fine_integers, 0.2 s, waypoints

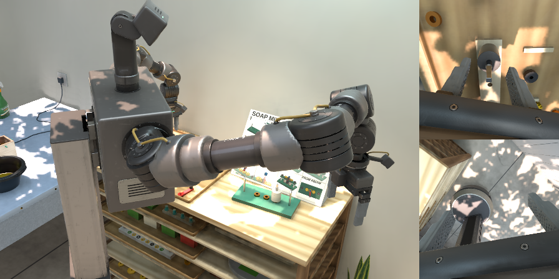R 532 -353 373, 0 0 -100, 0 -100 0, 110. L 320 732 92, 0 0 -100, -92 -39 0, 54. Base. Camera -67 -1075 1029, 27 84 -47, 95 -30 2
53221,-35297,37315,-31412,6,15,11000,31975,73153,9221,-26206,17295,-11,5411,0,0,0

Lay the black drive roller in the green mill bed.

53243,-35300,37304,-31410,5,16,11000,32061,73045,8299,-26209,17290,-9,5411,33,1,1
